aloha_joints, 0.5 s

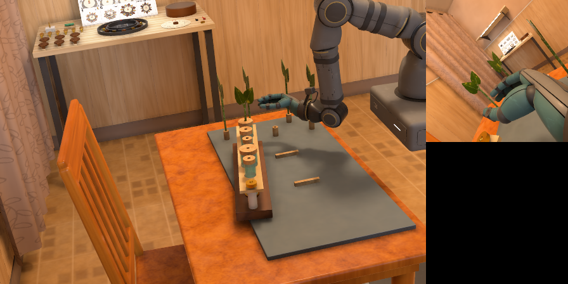R joints 5 59 -6 127 32 -93 97, 478 -163 151, 100 -5 0, -5 -100 1, 22, tips 13 22 105, 18 57 106, 4 57 105. Torso joints 573. Base. Camera 752 1483 845, -6 -90 -43, -99 12 -11
[0.084, 1.034, -0.099, 2.223, 0.556, -1.629, 1.695, 0.27, 0.013, 0.022, 0.105, 0.018, 0.057, 0.106, 0.004, 0.057, 0.105, 0.573, 0.000, 0.000, 0.000]

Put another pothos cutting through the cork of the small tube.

[0.165, 1.064, -0.006, 2.059, 0.905, -1.549, 1.546, 0.25, 0.013, 0.023, 0.105, 0.018, 0.056, 0.106, 0.004, 0.056, 0.105, 0.573, 0.000, 0.000, 0.000]
